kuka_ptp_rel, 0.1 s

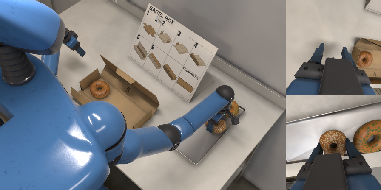R joints 7 39 53 0 -92 -96, 654 -283 19, 0 0 -100, 100 -1 0, 74. L joints 36 13 109 17 -105 -30, 493 438 108, 38 -7 -92, -3 -100 6, 60. Torso joints 681. Base. Camera -171 -586 1356, 44 39 -81, 67 -74 0

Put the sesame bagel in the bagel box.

R: PTP_REL {A1 -0.01, A2 -0.03, A3 0.82, A4 0.00, A5 -0.77, A6 0.01}
R: GRIP(72.0)
